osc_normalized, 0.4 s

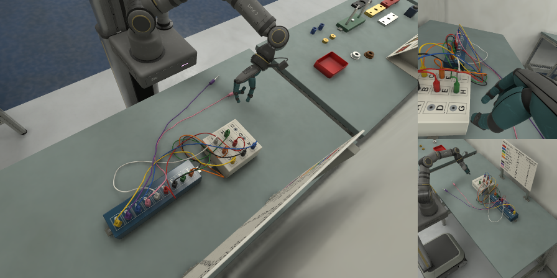R 530 112 161, 45 -23 -87, -46 -89 -1, 11, tips 13 23 104, 13 56 106, 5 37 62. Base. Camera 804 -329 747, -33 36 -87, 62 78 10

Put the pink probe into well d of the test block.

[-0.187, 0.105, -0.033, 0.224, 0.221, -0.262, 0.74, 0.000, 0.000, 0.000, 0.000, 0.000, 0.000, 0.000, 0.000, 0.000, 0.000, 0.000, 0.000]
